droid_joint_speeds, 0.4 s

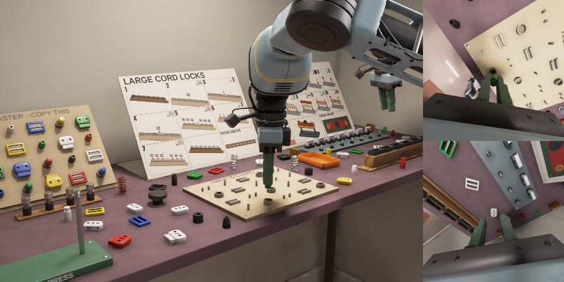R joints 130 50 -96 73 88 -102 -36, 580 -428 132, -11 -18 -98, 86 -51 0, 30. L joints -22 137 36 104 112 -60 84, 513 306 72, 1 1 -100, 67 -74 0, 14. Torso joints 355. Base. Camera -87 1073 397, 69 -68 -24, -70 -71 0

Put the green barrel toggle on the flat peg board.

[-0.14, -0.01, -0.06, -0.65, -0.29, 0.29, -1.24, 0.72, -0.08, -0.01, 0.04, 0.00, -0.07, 0.01, 0.05, 0.93, -0.003, 0.000, 0.000, 0.000]
